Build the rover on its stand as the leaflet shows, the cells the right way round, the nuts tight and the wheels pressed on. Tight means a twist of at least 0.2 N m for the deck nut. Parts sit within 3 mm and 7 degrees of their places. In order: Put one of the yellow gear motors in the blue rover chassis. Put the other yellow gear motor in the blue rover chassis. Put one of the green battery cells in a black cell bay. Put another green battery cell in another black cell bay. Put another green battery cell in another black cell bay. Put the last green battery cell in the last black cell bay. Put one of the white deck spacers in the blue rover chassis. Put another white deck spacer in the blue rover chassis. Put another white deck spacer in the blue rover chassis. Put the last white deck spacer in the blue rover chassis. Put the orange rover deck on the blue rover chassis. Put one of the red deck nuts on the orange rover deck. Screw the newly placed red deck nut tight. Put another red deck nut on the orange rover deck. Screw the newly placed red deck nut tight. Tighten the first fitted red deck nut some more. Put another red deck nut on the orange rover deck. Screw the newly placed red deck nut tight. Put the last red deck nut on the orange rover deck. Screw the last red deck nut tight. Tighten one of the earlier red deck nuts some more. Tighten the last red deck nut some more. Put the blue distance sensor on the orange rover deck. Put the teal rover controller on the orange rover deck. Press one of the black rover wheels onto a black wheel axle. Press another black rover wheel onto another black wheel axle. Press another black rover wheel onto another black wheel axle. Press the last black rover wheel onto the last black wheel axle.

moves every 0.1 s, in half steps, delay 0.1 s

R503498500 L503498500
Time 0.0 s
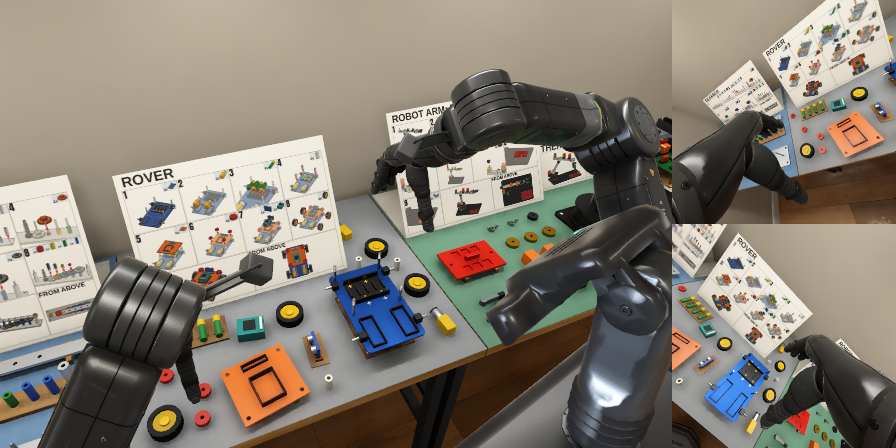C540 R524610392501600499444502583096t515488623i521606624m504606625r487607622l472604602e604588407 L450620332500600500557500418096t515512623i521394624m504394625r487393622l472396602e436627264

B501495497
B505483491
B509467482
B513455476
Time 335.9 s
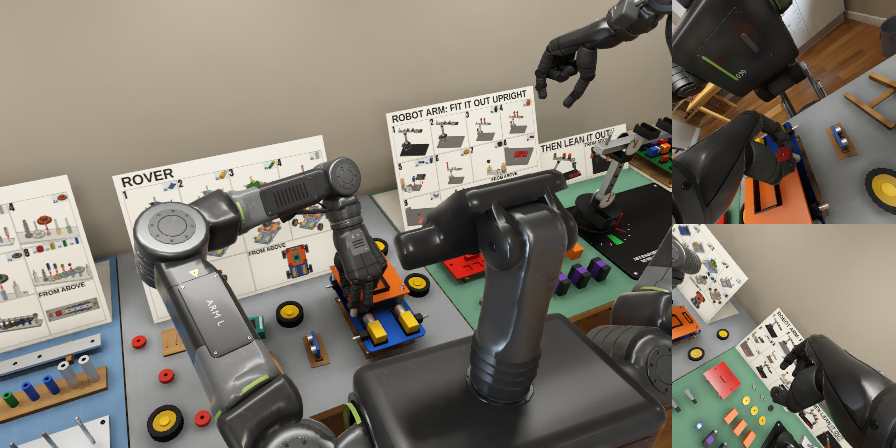C540 R595588441501600499433501574017t515524624i516570626m507544574r490540566l479540559e646599391 L507664392500600499454500589016t517468624i524443624m509433626r490457556l478458550e443609366

L504500500t498511500i500486500m499491499r500502504l500501503
Lt498511500i500485500m498494499l501502506
Lt499505501i500490501m498499500r500501506l501501504
Li500498501r500501505
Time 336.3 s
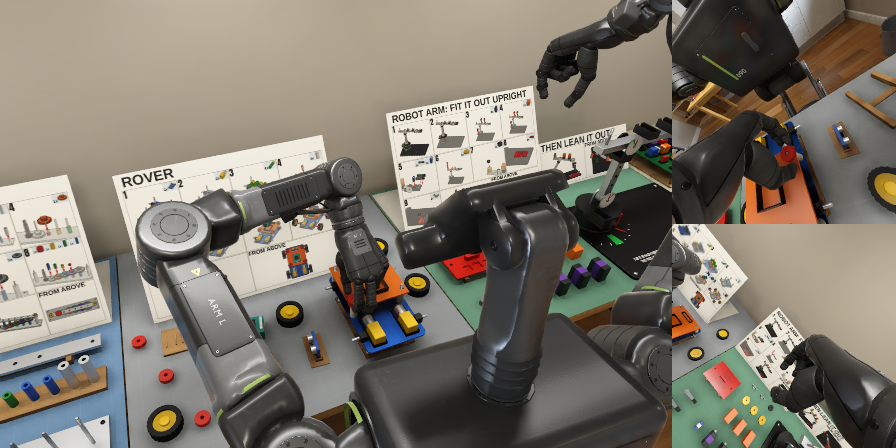C540 R595588441501600499433501574017t515524624i515569626m507544574r490540566l479540559e647599391 L508664393500600500454500589035t515478624i523430624m508426625r490459559l478459553e443609366

Lt500499501r500500504l501502503
Lr500500502
Lt500499500r500500502
Ll500500501
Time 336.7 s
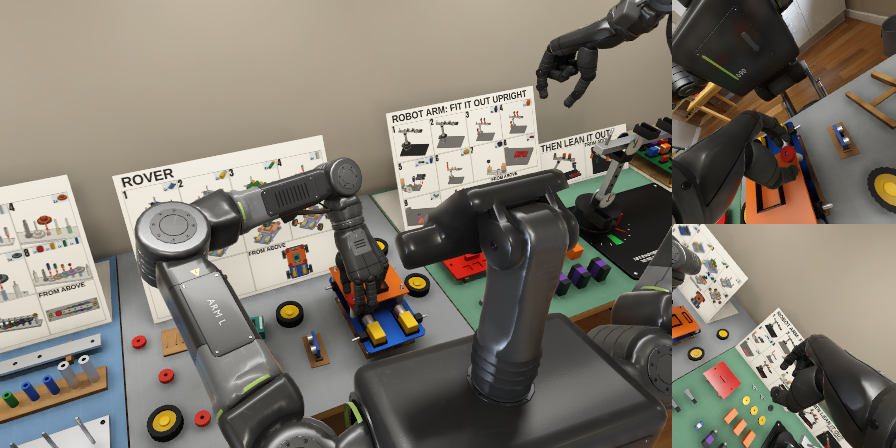C540 R595588441501600499433501574017t515524624i515569626m507544574r490540566l479540559e647599391 L507664392500600500454500589037t515479625i523427625m507428625r490459564l479462558e443609366

hold
Lr500500501l500499501
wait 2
L501500496
hold
L503500497
hold
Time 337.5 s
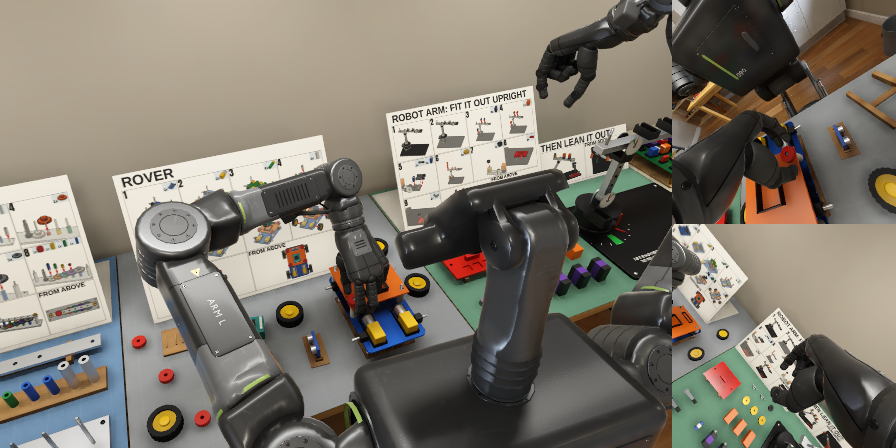C540 R595588441501600499433501574017t515524624i515569626m507544574r490540566l479540559e646599391 L508664392500600500454500589036t515479625i523428625m507428625r490460566l479461559e443609366

hold
hold
Lt500496500i500503500m500503500
Lt500494500i500505500m500505500
Lm500505500
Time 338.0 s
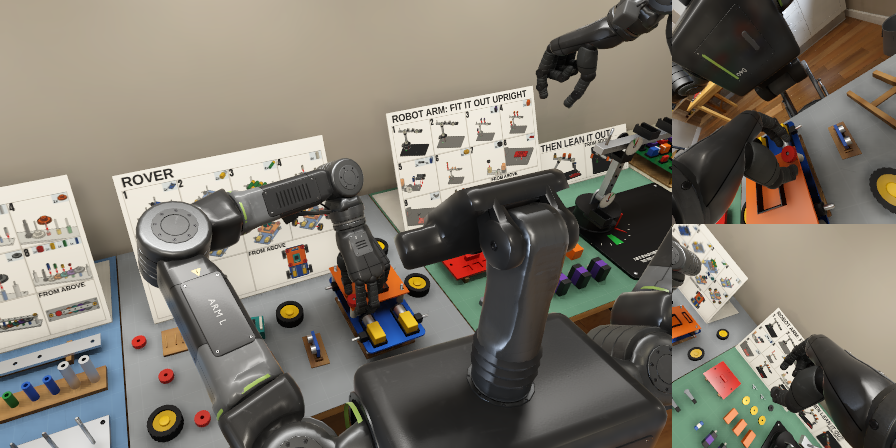C540 R595588441501600499433501574017t515524624i515569626m507544574r490540566l479540559e646599391 L508665392500600500454500589035t515478625i523428625m507428625r490460566l479461559e443609366

Lt500495500i500505500m500505500
Lt500495500i500505500m500505500
Lt500499500i500505500m500505500
Li500505500m500505500
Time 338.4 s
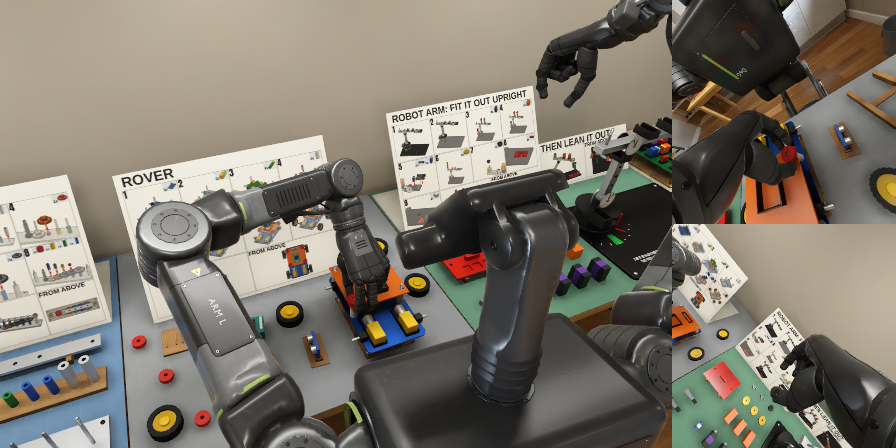C540 R595588441501600499433501574017t515524624i515569626m507544574r490540566l479540559e646599391 L508665392500600500454500589023t515472625i523434625m507435625r490460566l479461559e443609366

Li501500500m500505500
Lm500505500
L499498497t501490498i499505499m499503499
Lt502477493i498511497m499508496r500500497l500500498
Lt502477492i498511497m499509495
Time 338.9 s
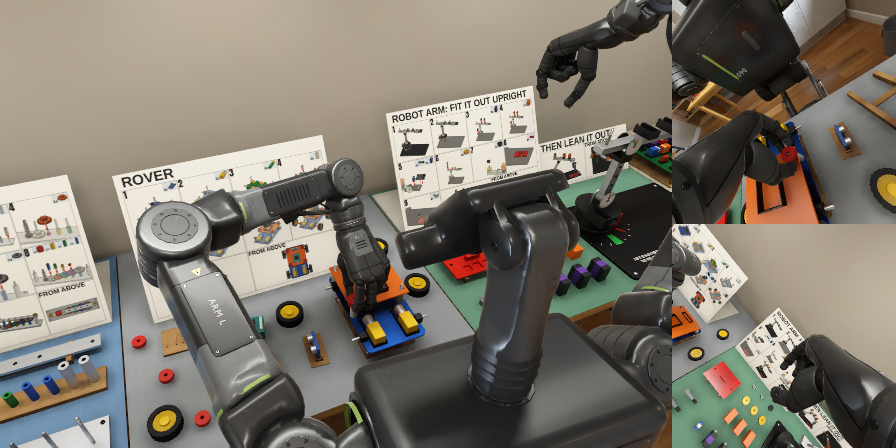C540 R595588441501600499433501574017t515524624i515569626m507544574r490540566l479540559e646599391 L508664392500600500454500589020t515473625i524437625m507439626r490460566l479461559e443609366

Lt502475491i498512496m500511495l501500497
Lt503474490i498513495m500511494r500500497
L500498496500504500500l501499497
L499496497500508500500r500500497
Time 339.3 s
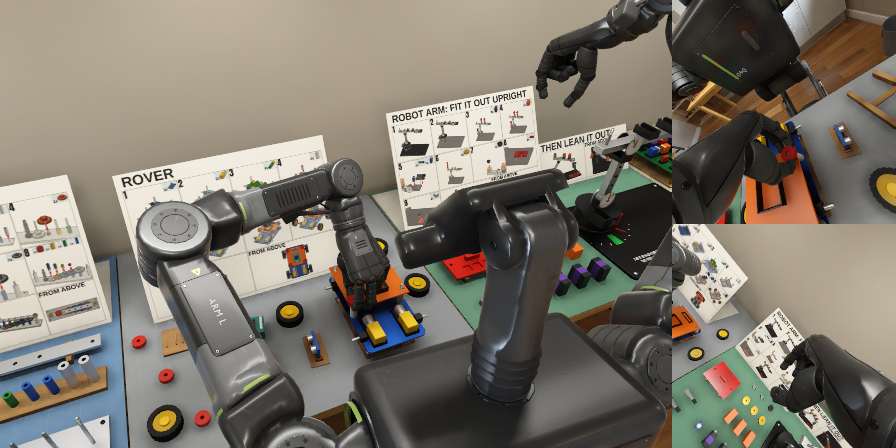C540 R595588441501600499433501574017t515524624i515569626m507544574r490540566l479540559e646599391 L508665392500600500454500589016t515470624i524438625m507440625r491460562l479461556e443609366

L499496497500514500500i498512496r500500497l500500498
L497496497500518500500l500500498e512496507
L497496497500522500500r499500497l500500498
L497496497500524500500t502473490i497514495m499512495
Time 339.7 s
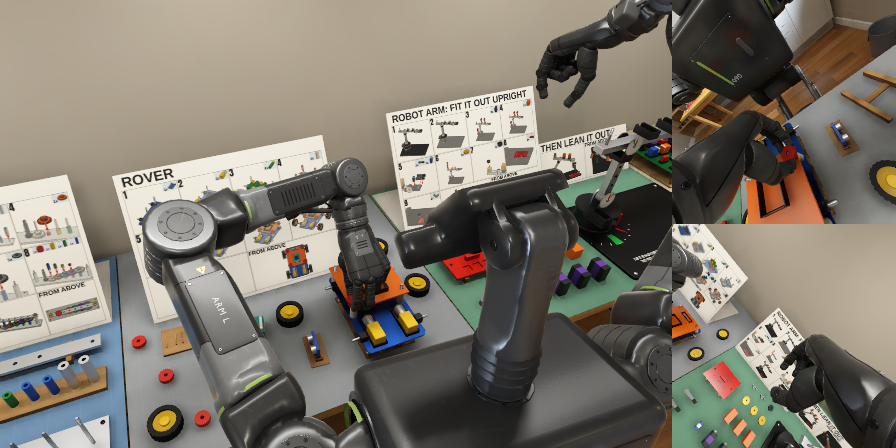C540 R595588441501600499433501574017t515524624i515569626m507544574r490540566l479540559e646599391 L508665392500600499463501593016t516470624i524438625m507440625r491460559l479460553e445609368

L497496497500522500500t501470488i497516494m499513494r500499498l500499499
L497496497502518501500t501467486i497518493m499514493r500499499l500499499
L497496497502510501500t500465484m499515492
L497496497500506500500r500499499l500499499
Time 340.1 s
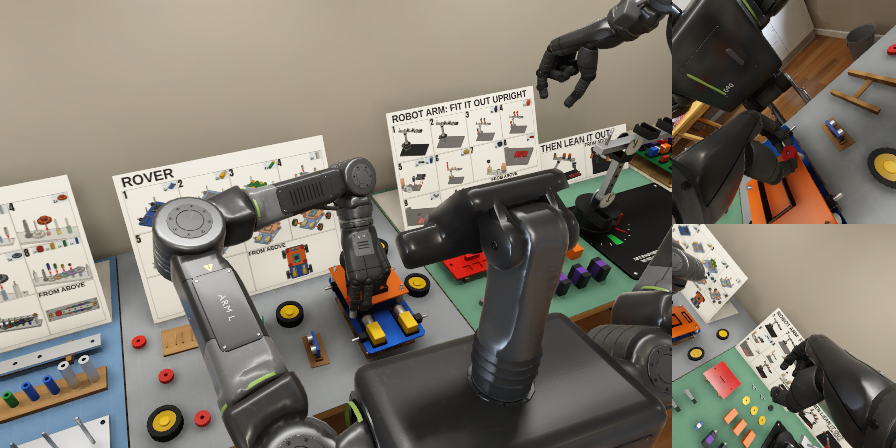C540 R595588441501600499433501574017t515524624i515569626m507544574r490540566l479540559e646599391 L508665392500600500475500597016t518470624i524438625m506441625r490459557l479459552e447609369

hold
hold
Lt499466485m499514493r499499499
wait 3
Lt498466485r500499500
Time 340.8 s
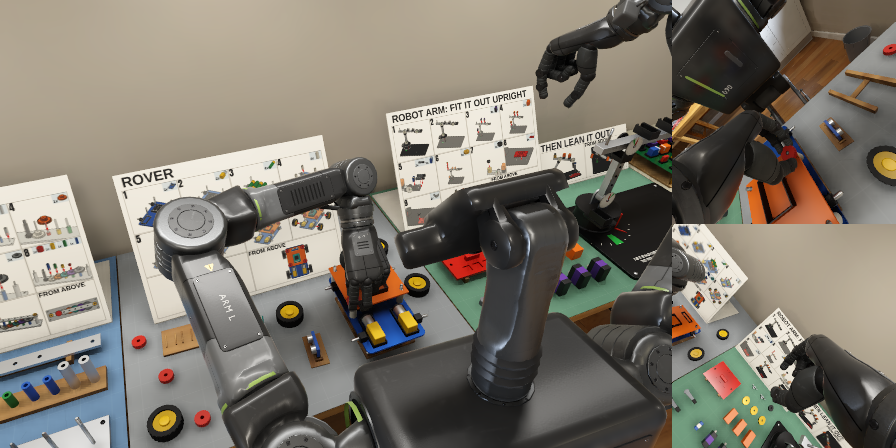C540 R595588441501600499433501574017t515524624i515569626m507544574r490540566l479540559e646599391 L508664392500600499476501597015t518469624i524438625m505441625r490458556l478458551e448609370

hold
L500496496500506500500
L500496496500512500500
L500498496500520500500e514498508
L500498496502524501500t497466485i497519493
L500498496502524501500
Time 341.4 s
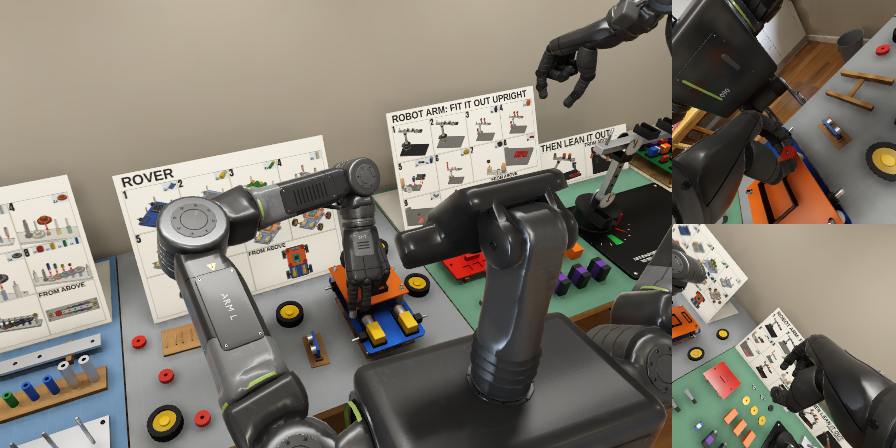C540 R595588441501600499433501574017t515524624i515569626m507544574r490540566l479540559e646599391 L508665392500600499483501599015t518470624i524438625m505441624r490457556l478458551e449609370

L500498496500518500500
L498498495498510499500t495466484
L496498494500504500500t502467485i495519492m501511494
hold
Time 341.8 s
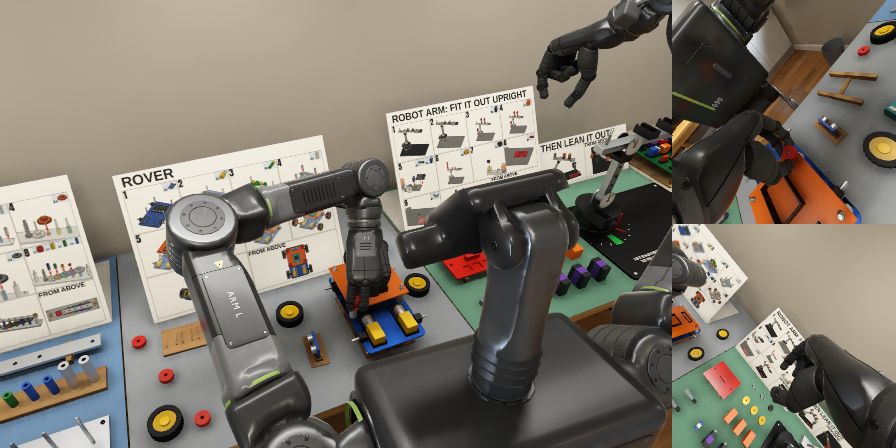C540 R595588441501600499433501574017t515524624i515569626m507544574r490540566l479540559e646599391 L508665392500600499494501600013t512469624i526438626m505443624r490457556l478458551e451609372

Lt514476490i495519493m500511495
Lt512486494
hold
L493500506t511484492i497517493m496514493
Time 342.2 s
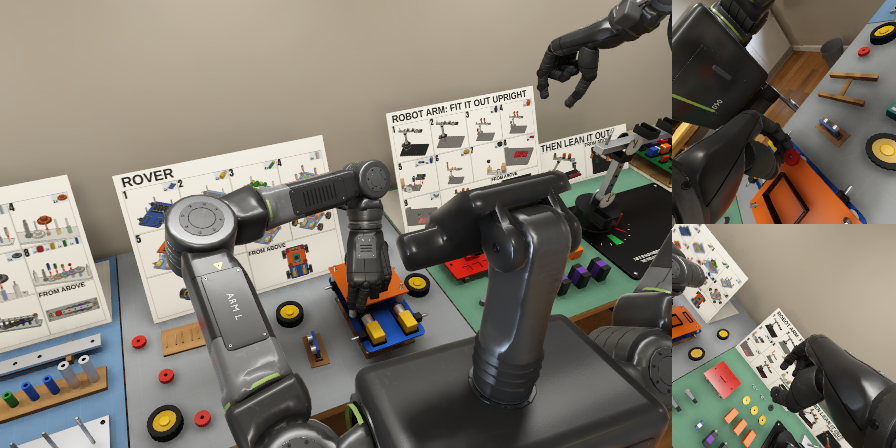C540 R595588441501600499433501574017t515524624i515569626m507544574r490540566l479540559e646599391 L508664391500600499496501600000t507449617i523444624m509446623r490457556l478458551e451609371

hold
Lt511483492m496515493
Li498518493
hold
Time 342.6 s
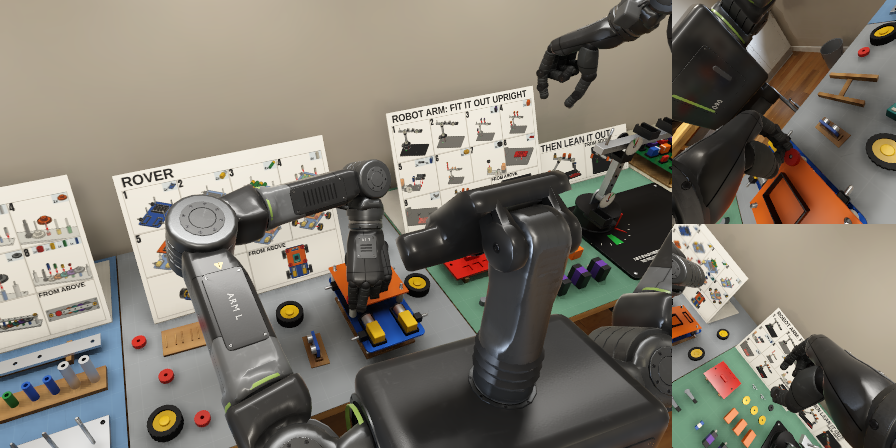C540 R595588441501600499433501574017t515524624i515569626m507544574r490540566l479540559e646599391 L508664391500600499496501600000t506449617i522444625m506446624r490457556l478458551e451609371

Lt512482491m500516492
Lt513481490i496518492m501517491
L495500507
L493500506t511481490m497518491
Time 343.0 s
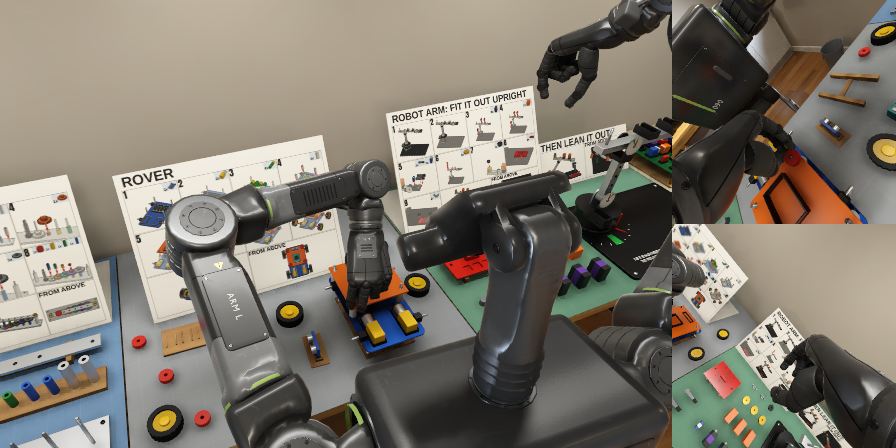C540 R595588441501600499433501574017t515524624i515569626m507544574r490540566l479540559e646599391 L509664390500600499496501600000t508448618i528447625m508446625r490457556l478458551e451609371

L494502504t511481490
L497502503i491514494
L499502502t512480489m498519490
L500498500i494515493
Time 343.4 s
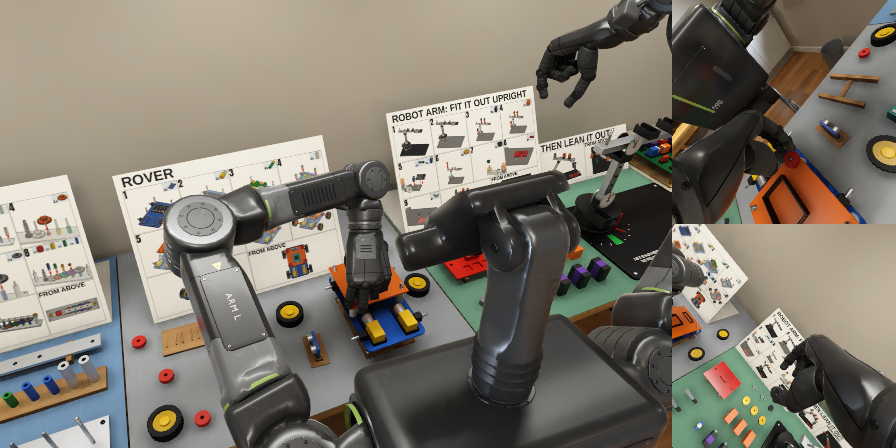C540 R595588441501600499433501574017t515524624i515569626m507544574r490540566l479540559e646599391 L508664390500600499495501600000t507448618i523448625m506446626r490457556l478458551e451609371

L500496500i499517492
L499494502
L499492502t510479488m497519489
L497490503i494509495e501488496
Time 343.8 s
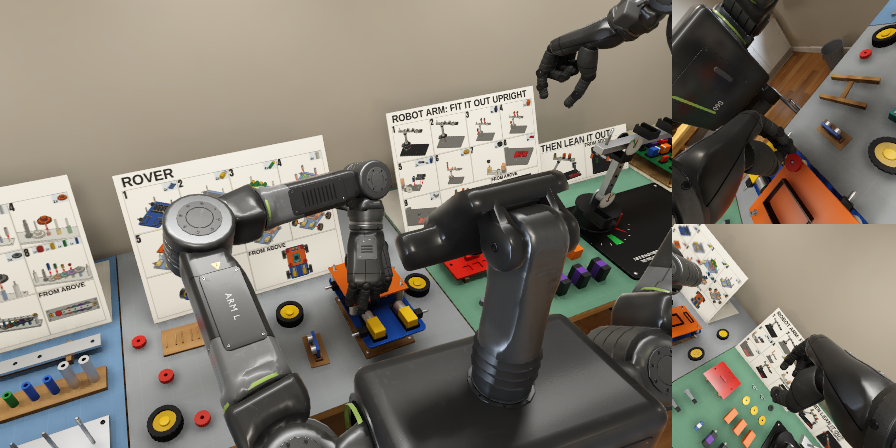C540 R595588441501600499433501574017t515524624i515569626m507544574r490540566l479540559e646599391 L508663389499600499495501600000t509448619i525454623m508446626r490457556l478458551e450609371

L499486502
L499484502m497520489
L501484498i499511494
L500486500
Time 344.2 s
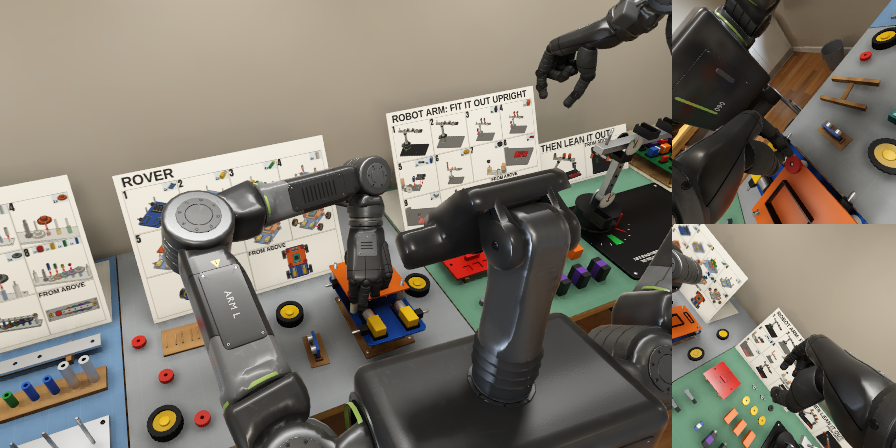C540 R595588441501600499433501574017t515524624i515569626m507544574r490540566l479540559e647599391 L508661389499600499495501600000t508448619i519454622m507446626r490457556l478458551e451607371

Li500510495m497519489
L499496497
Li500504498
hold
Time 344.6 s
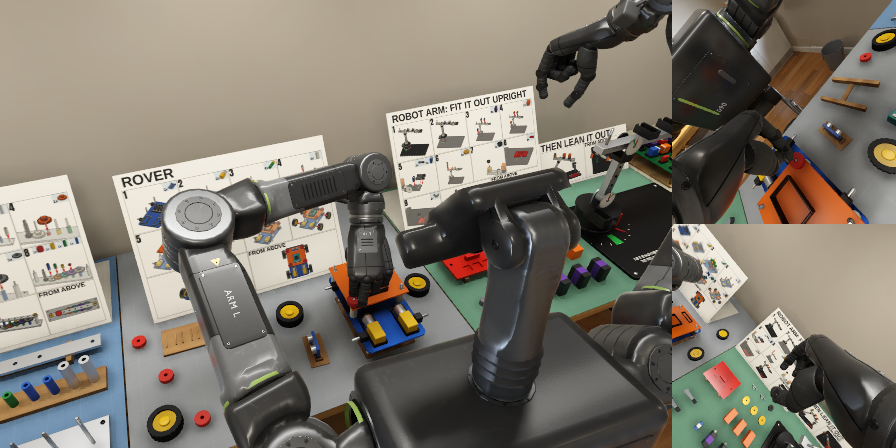C540 R595588441501600499433501574017t515524624i515569626m507544574r490540566l479540559e647599391 L508660390499600499495501600000t508449619i520461619m507446626r490457556l478458551e451606370

hold
hold
L498498499500496500500t510483491i501502499m497516491l500500501
L497498501500490500500t508502500i502491503m499502496r500502504l501501503
L497498503501478498500t504524505i503473506m499487499r500503508l501502507
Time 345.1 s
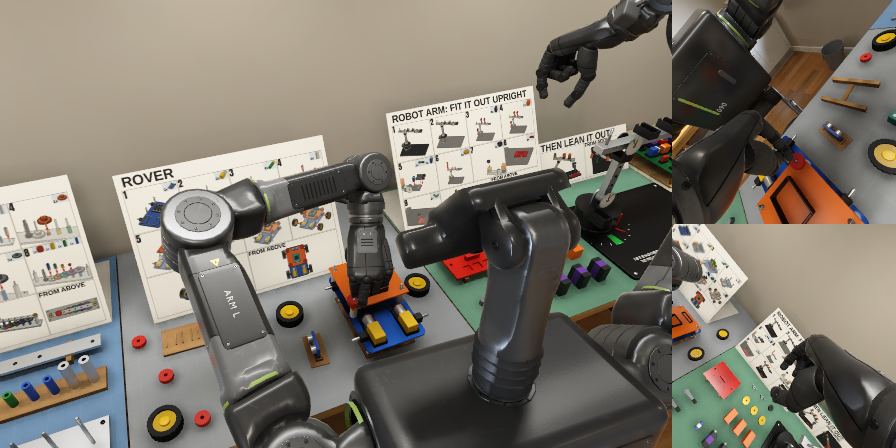C540 R595588441501600499433501574017t515524624i515569626m507544574r490540566l479540559e647599391 L508660390499600500495500600000t508449619i519461619m508446626r490457556l478458551e450606370

L496500505501470498500t503529506i504470506m499483500r500502506l500502505
L496500505500462500500t503529505i502478503m500486500l500501503e479500488
L493500506500460500500t503515502i501487501m499490501r500500502l500500502
L493498506500460500500t503506500r500500502
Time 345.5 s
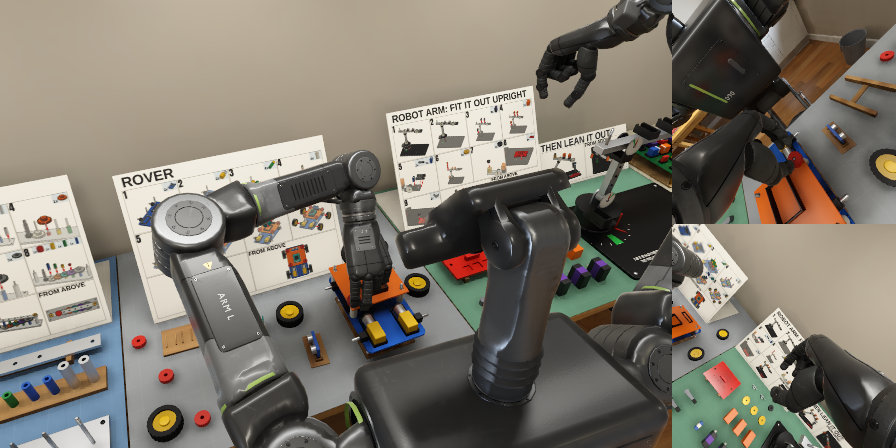C540 R595588441501600499433501574017t515524624i515569626m507544574r490540566l479540559e646599391 L508660391500600500476500597027t512474624i523433625m507431625r490460563l478461557e447607369

L496496505501460498500r500500502e477494482
L498498499500460500500r500500502l500500501
L499500497500460500500
L499500497500460500500
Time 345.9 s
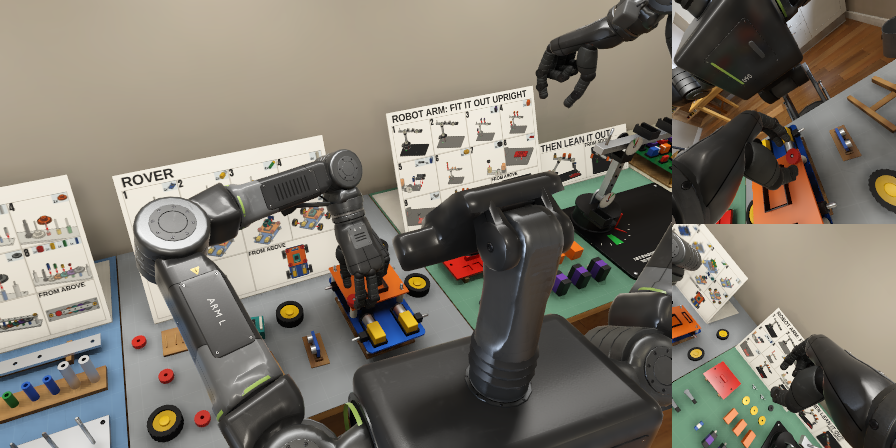C540 R595588441501600499433501574017t515524624i515569626m507544574r490540566l479540559e646599391 L508660392500600499451500587038t515480624i523427626m506426626r490460565l479460559e443606365

L499500497501460498500e474494477
L499500497503460499500
L499500497502464501500e474502479
L499508497500474500500
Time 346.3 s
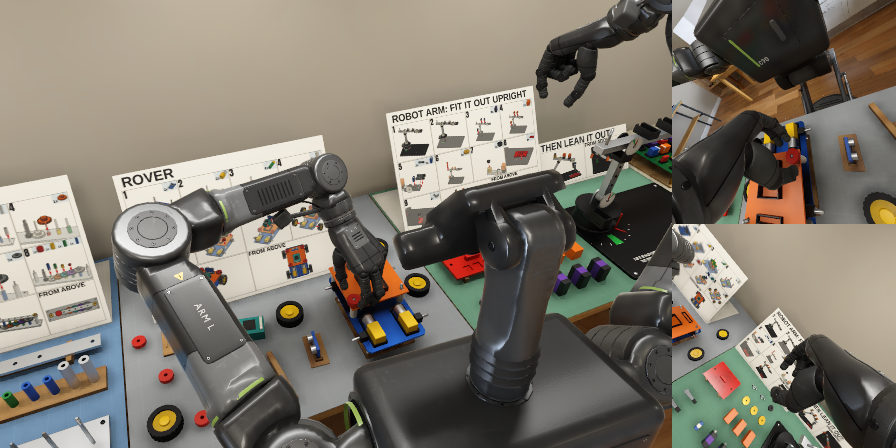C540 R595587441501600499433501574017t515524624i515569626m507544574r490540566l479540559e646599391 L508660393500600500429500570038t515480624i523427626m506426626r490460566l478461559e437605360

L498508499500486500500e486522497
L500510500501494498500
L499510497
L499508497
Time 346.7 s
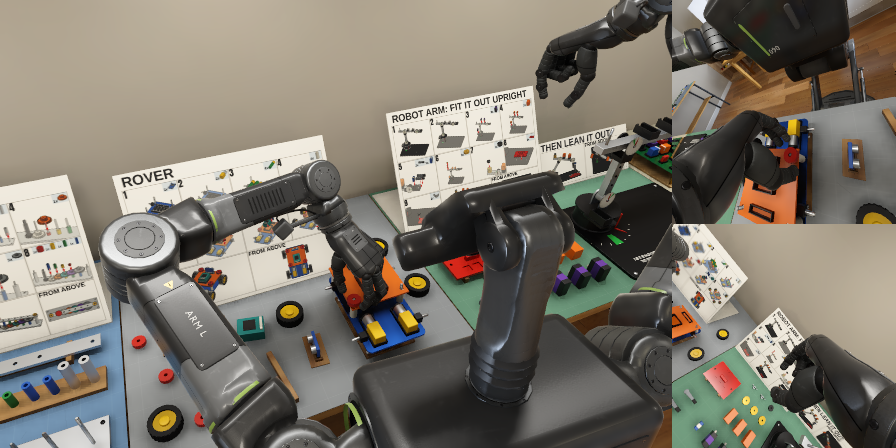C540 R595588441501600499433501574017t515524624i515569626m507544574r490540566l479540559e646599391 L508662393500600500421500561038t515480624i523427626m506426626r490460566l478461559e434608359

L497508497
L499506497
L499504497
hold
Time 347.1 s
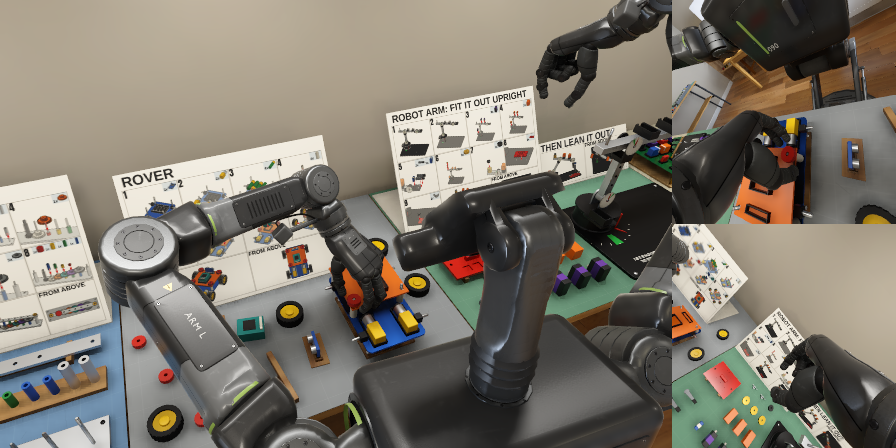C540 R595588441501600499433501574017t515524624i515569626m507544574r490540566l479540559e646599391 L508664393501600500420500561038t515480624i523427626m506426626r490460566l478461559e434610359

hold
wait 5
Lt500494500i500506500m500506500
Lt500488500i500512500m500512500
Lt500488500i500513500m500513500
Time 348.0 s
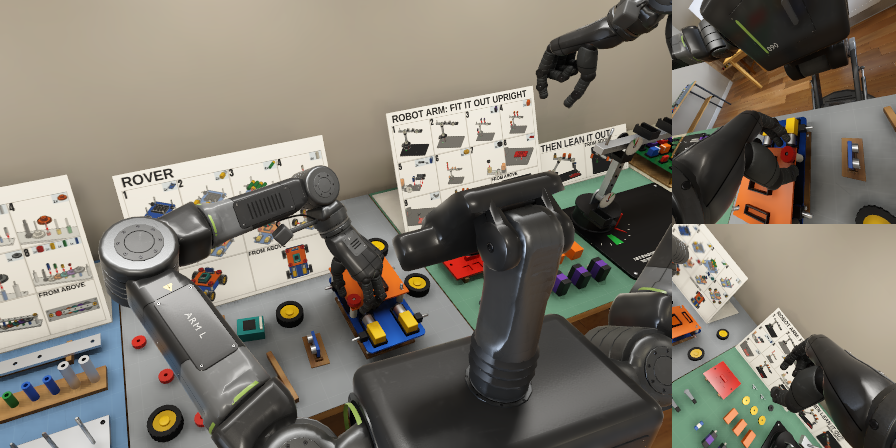C540 R595588441501600499433501574017t515524624i515569626m507544574r490540566l479540559e646599391 L508664393501600500420500561038t515480624i523427626m506426626r490460566l478461559e434610359

Lt500497499i500502499m500502499
Lt500494498i500501499m500501498r500500498l501500499
Lt501492497i499502498m500501498r500500497l501500497
hold
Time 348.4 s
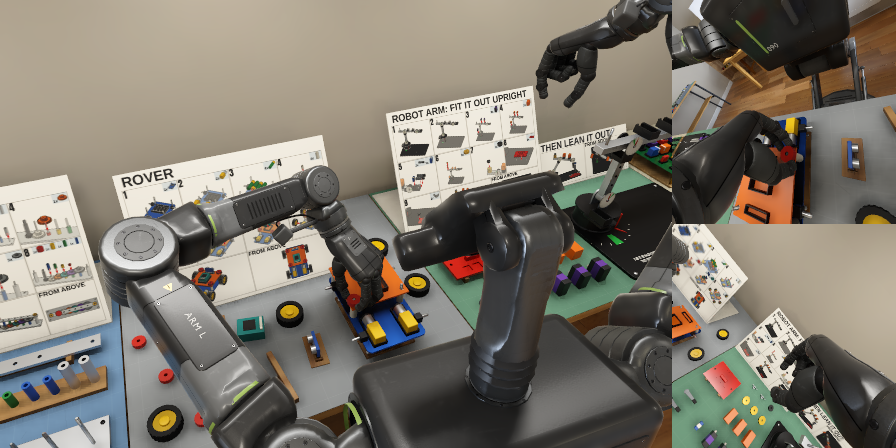C540 R595588441501600499433501574017t515524624i515569626m507544574r490540566l479540559e646599391 L508664393500600500420500561021t515472624i524436625m506436625r490460566l479461559e434610359

Li499504499m500503499r500500497
Lr500500497l500500498
Ll500500498
Lr500500497l500499498
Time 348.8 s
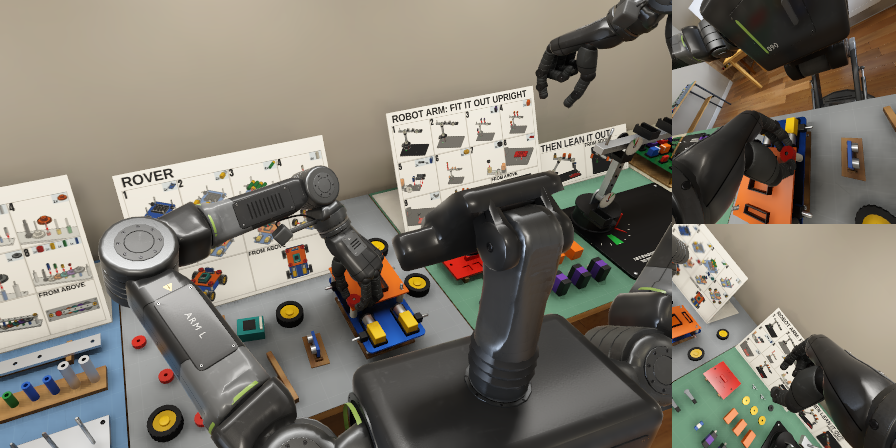C540 R595588441501600499433501574017t515524624i515569626m507544574r490540566l479540559e646599391 L508665393501600500420500561019t515471624i523437625m506437624r490460561l479460555e434610359

Li500503500l500499498
Lr500499497l500499498
L499496497
Lr500499498l500499498
hold
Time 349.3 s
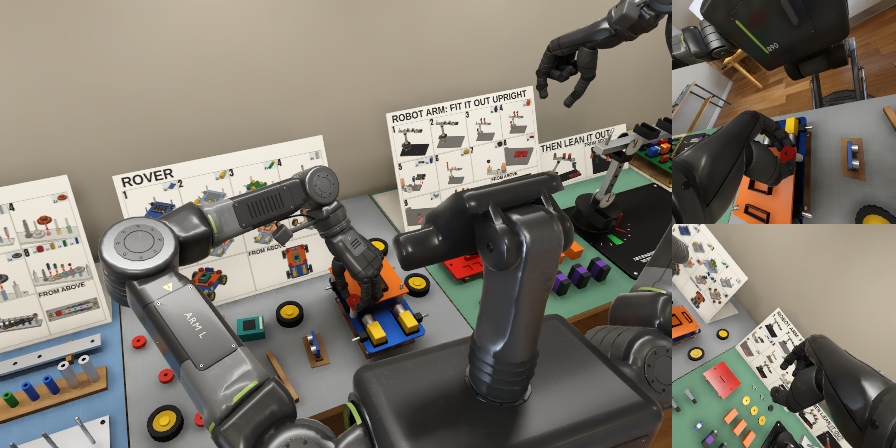C540 R595588441501600499433501574017t515524624i515569626m507544574r490540566l479540559e646599391 L508664393501600500421501561019t515471624i524437626m506437624r490459558l478459552e434610359

L499494497
Lr500499499
Lt500492499
hold
Li499504498r500499499
hold
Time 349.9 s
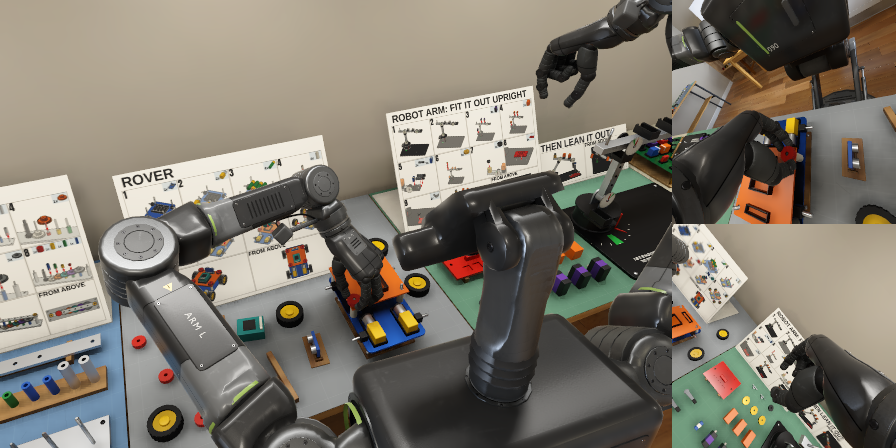C540 R595588441501600499433501574017t515524624i515569626m507544574r490540566l479540559e646599391 L508664393501600500420500561019t515471624i524437626m506437624r490458556l478458551e434610359

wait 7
L501496498
L501494498
hold
hold
L498496495
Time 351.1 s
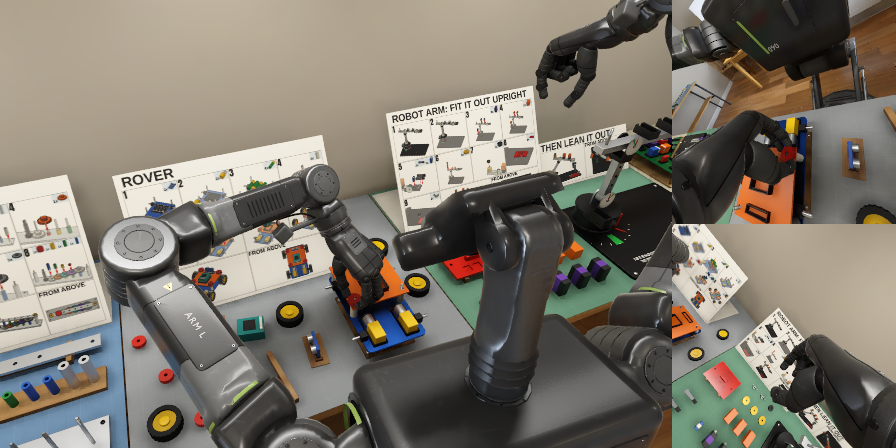C540 R595588441501600499433501574017t515524624i515569626m507544574r490540566l479540559e646599391 L508664393500600500420500561019t515471625i523437625m506437624r490457556l478458551e434609359

hold
hold
L499496497
hold
Lt501491498m500503500
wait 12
L499498497
Li500503499m500504498
hold
L499498497
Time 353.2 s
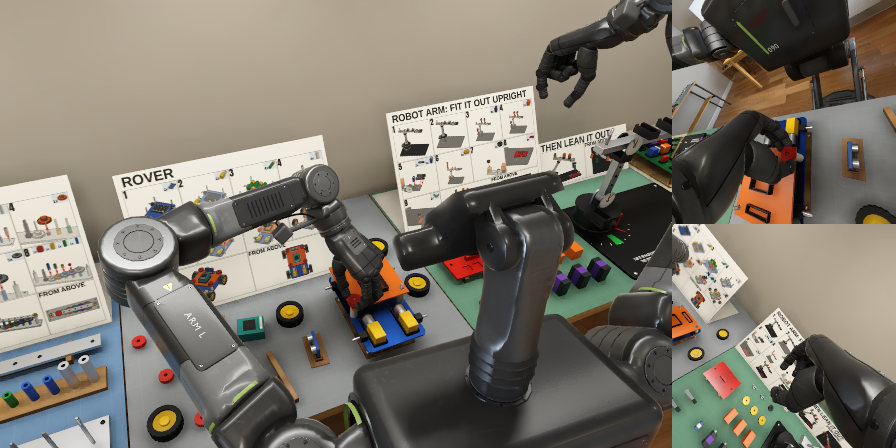C540 R595588441501600499433501574017t515524624i515569626m507544574r490540566l479540559e646599391 L508664393501600500420500561018t515470625i524437625m506437625r490457556l478458551e434610359

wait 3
Lt500496499i500502500m500502500
Lt501500500i500501500m500501500
Lt500501500i500499500m500499500
Lt500501500i500498500m500498500
Lt500502500i500497500m500497500
Lt500503500i500497500m500497500
Lt500505500i500496500m500495500r500500503l500500502
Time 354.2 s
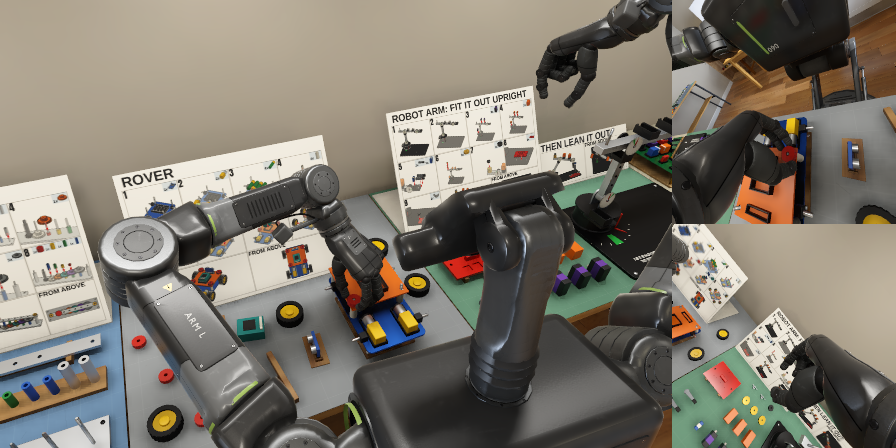C540 R595588441501600499433501574017t515524624i515569626m507544574r490540566l479540559e646599391 L508664393501600500420500561024t515473625i524435625m506435625r490457556l478458551e434610359

Lt500503500r500501504l500501503
Lr500502507l501503504
Li500499500l501502505
Lr500500504l500500503
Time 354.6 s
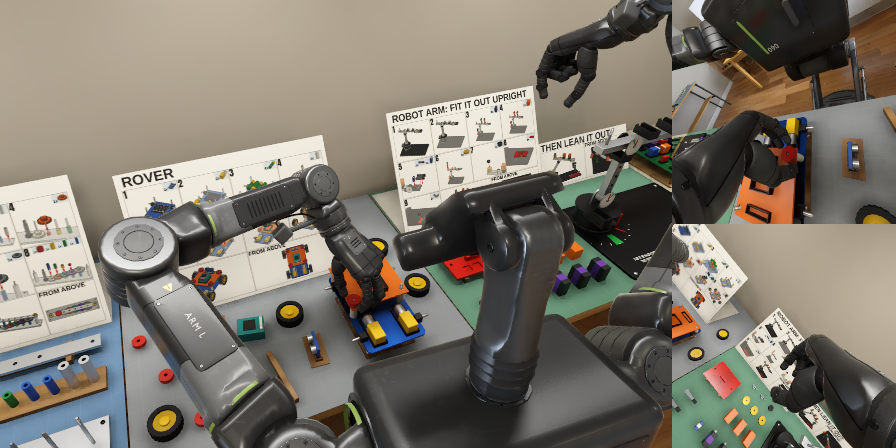C540 R595588441501600499433501574017t515524624i515569626m507544574r490540566l479540559e646599391 L508664393501600500420500561031t515476625i524431625m507430625r490459561l479460555e434610359

Lr500500502l500500503
Li500499500r500500502
L500500496l500500502
Lr500500502l500500502
Ll500500501
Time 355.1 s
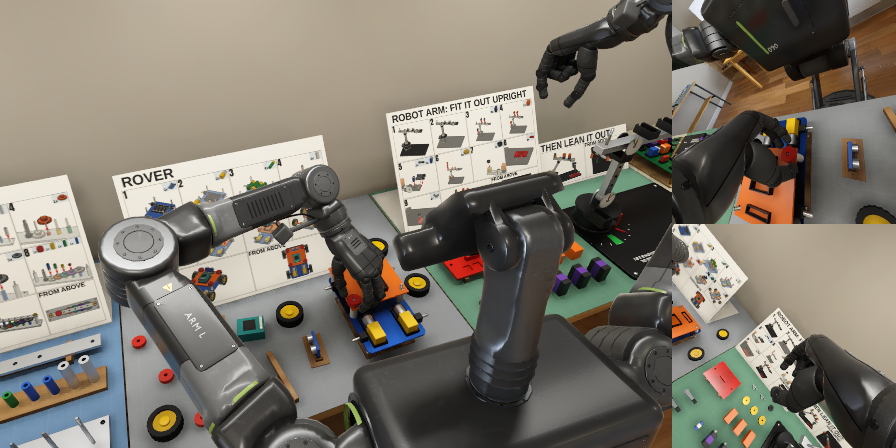C540 R595588441501600499433501574017t515524624i515569626m507544574r490540566l479540559e646599391 L508664392501600500421500561032t515477625i524430625m507430625r490459565l479461559e434610359

L499500497
hold
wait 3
L499500497
hold
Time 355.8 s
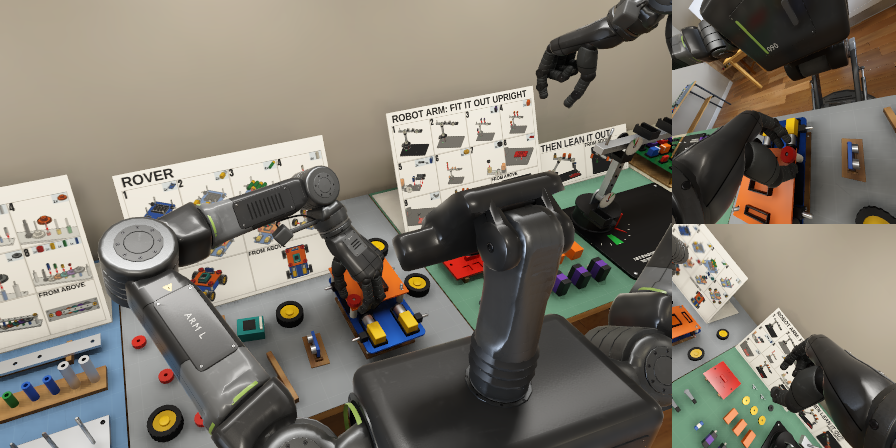C540 R595588441501600499433501574017t515524624i515569626m507544574r490540566l479540559e646599391 L508664392501600500420500561032t515477625i524430625m507430625r490459566l479461560e434610359

L498500499
hold
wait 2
Lt500493499i500505500m500506500
Li500511500m500510500
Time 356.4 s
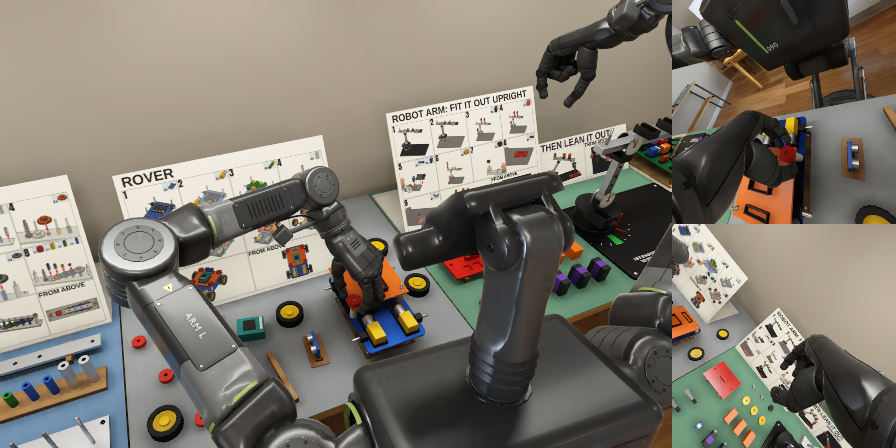C540 R595588441501600499433501574017t515524624i515569626m507544574r490540566l479540559e646599391 L508665393501600500420500561032t515477625i524430625m507430625r490459566l479461560e434610359

Lt500494500m500505500
Lt500501500i499505500m500505500
Lt500494498i499502499m500503498
L499500497t502481494i498507497m499509496r500500497l500500498
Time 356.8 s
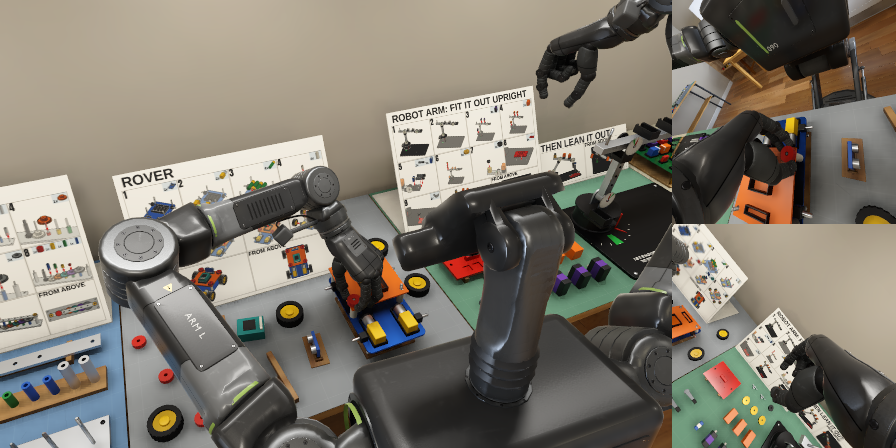C540 R595588441501600499433501574017t515524624i515569626m507544574r490540566l479540559e646599391 L508665392501600500420501561020t515473625i524438626m507437626r490459566l479461560e434610359

Lt502475492i498510496m499511495l501500497
Lt502476491i498511496m499511495
Lt502475491i498511496r500500497l501499497
Lm500511495
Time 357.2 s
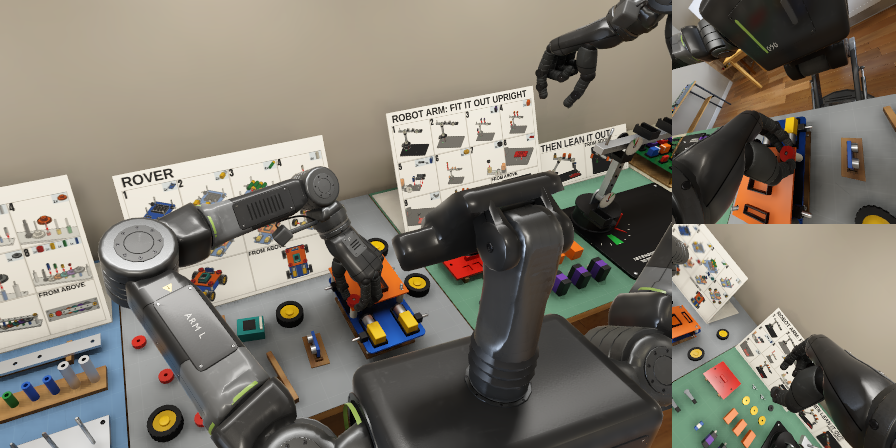C540 R595588441501600499433501574017t515524624i515569626m507544574r490540566l479540559e646599391 L508665392501600500420500561016t515470624i524438625m506439625r490459563l479461557e434610359

Li498512496r500500497l500500498
Lr500500497l500500498
Lt502476491i498511496l500500498
Lr499499497l500499498
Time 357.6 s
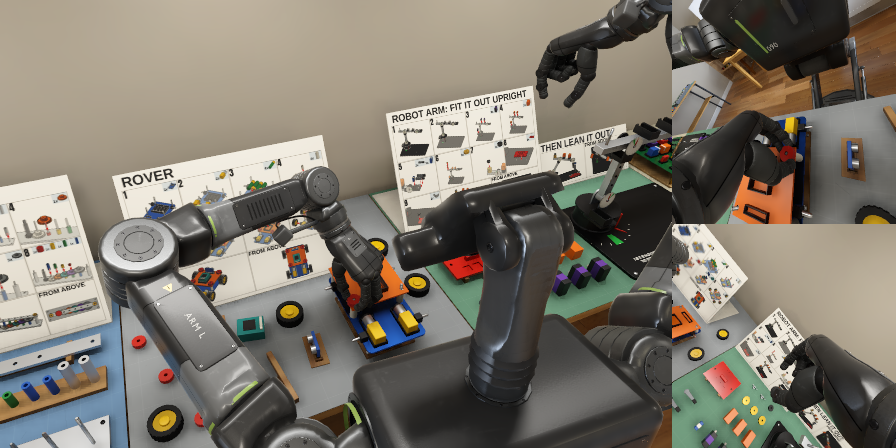C540 R595588441501600499433501574017t515524624i515569626m507544574r490540566l479540559e646599391 L508665392500600500420500561016t515470624i524438625m506439625r491459560l479460554e434610359

hold
hold
L499498497500508500500r500499498l500499499
L499498497500520500500
L499498497500530500500e523498519
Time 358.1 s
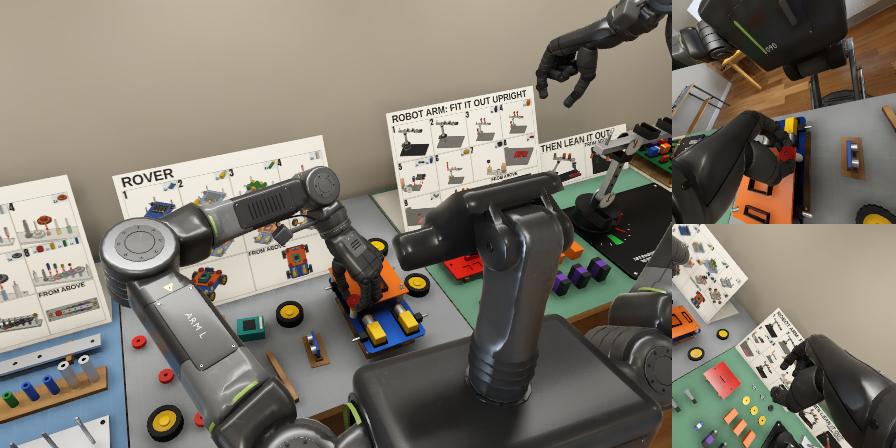C540 R595588441501600499433501574017t515524624i515569626m507544574r490540566l479540559e646599391 L508665392500600500422500563016t515470624i523438625m506439625r490458557l478459552e434610359

L499498497500534500500t502474490i498513496m499512495r500499499l500500499
L500498496500534500500
L500498496500534500500
L499496497500528500500t498474490i498514495m500510496
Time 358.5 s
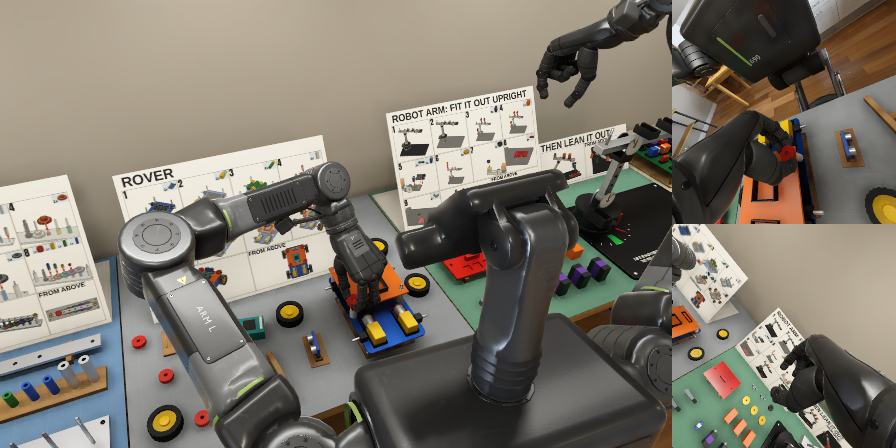C540 R595588441501600499433501574017t515524624i515569626m507544574r490540566l479540559e646599391 L508665392501600500438501579016t519470624i523438625m505440624r490457556l478458551e438611363

hold
Lt494475490i499513495m500508496
hold
Lt493477491m501507496
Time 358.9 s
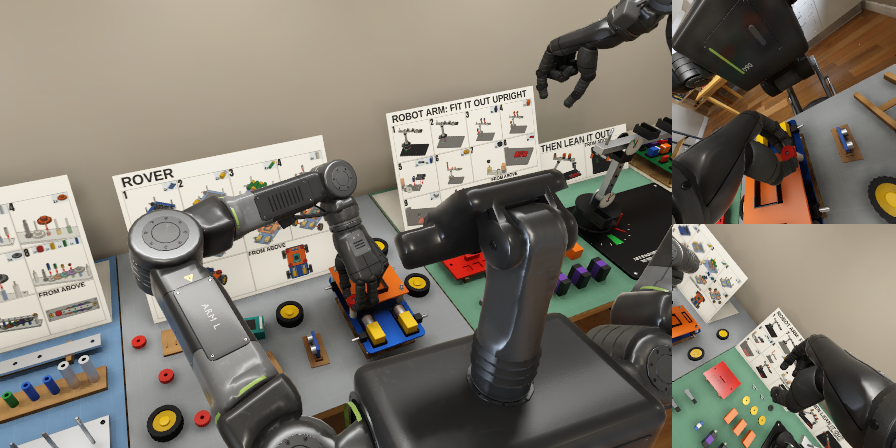C540 R595588441501600499433501574017t515524624i515569626m507544574r490540566l479540559e646599391 L508665392501600500446501584016t520470624i523437625m505441624r490457556l478458551e440611365

hold
hold
Lt493476491m500509496
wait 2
Lt496487496i499506498m500505498
L500498496t501500500i500501500m501500500
Lt500501500i500499500m501499500
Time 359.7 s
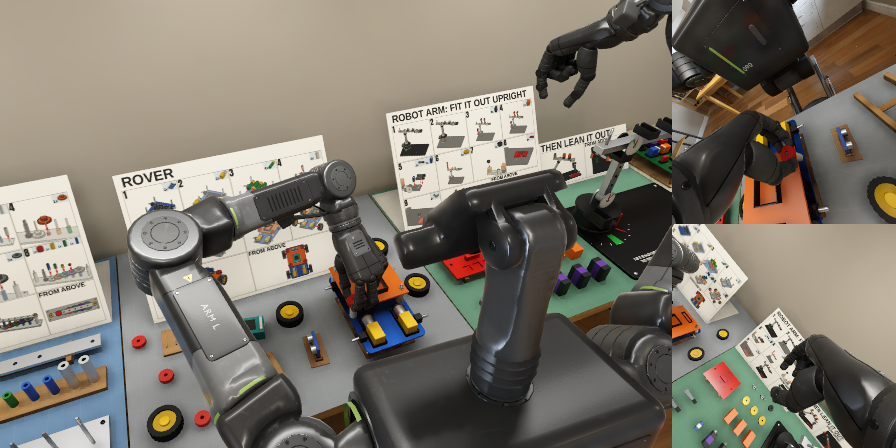C540 R595588441501600499433501574017t515524624i515569626m507544574r490540566l479540559e646599391 L508665392500600500445501584016t519470624i525438625m505439625r490457556l478458551e440611365

Lt500501500i500498500m501498500
Lt499501500i500497500m500498500
Lt499502500i500497500m500497500
Lt497505500i500495500m500493500r500501504l500501503
